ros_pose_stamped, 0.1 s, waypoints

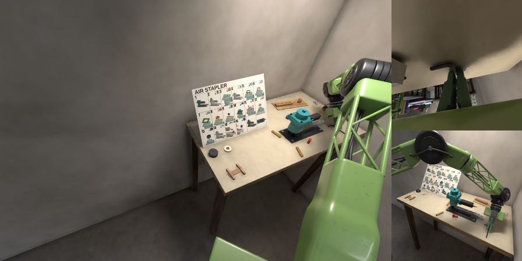R 982 -258 2, -43 -44 -79, 72 -69 0, 5. Base. Head 23 45. Camera 15 227 692, 65 28 -71, 40 -92 0
pose: {position: {x: 0.9825, y: -0.2577, z: 0.0023}, orientation: {x: 0.870, y: 0.371, z: -0.299, w: 0.125}}
gripper: {position: 0.0048}
base: {forward: 0.0000, left: 0.0000, turn_left: 0.000}
head: {pan: 0.407, tilt: 0.784}

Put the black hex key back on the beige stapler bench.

pose: {position: {x: 0.9828, y: -0.2578, z: 0.0013}, orientation: {x: 0.870, y: 0.372, z: -0.299, w: 0.125}}
gripper: {position: 0.0098}
base: {forward: 0.0000, left: -0.0001, turn_left: 0.000}
